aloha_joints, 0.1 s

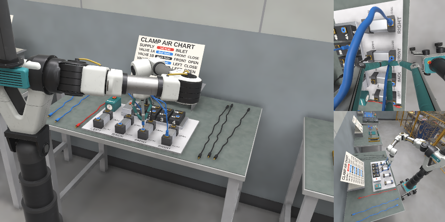R joints 67 78 -76 114 -105 76 80, 445 -343 969, 18 -1 -98, -73 67 -14, 3, tips 0 -9 199, 5 3 199, -7 5 199. Torso joints 459. Base. Camera -934 -678 1803, 86 14 -48, 18 -98 5
[1.164, 1.354, -1.330, 1.993, -1.837, 1.323, 1.398, 0.02, 0.000, -0.009, 0.199, 0.005, 0.003, 0.199, -0.007, 0.005, 0.199, 0.459, 0.000, 0.000, 0.000]

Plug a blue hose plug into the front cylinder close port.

[1.152, 1.348, -1.336, 1.983, -1.838, 1.311, 1.395, 0.00, 0.000, -0.003, 0.197, -0.002, -0.001, 0.196, 0.001, -0.001, 0.196, 0.459, 0.000, 0.000, 0.000]
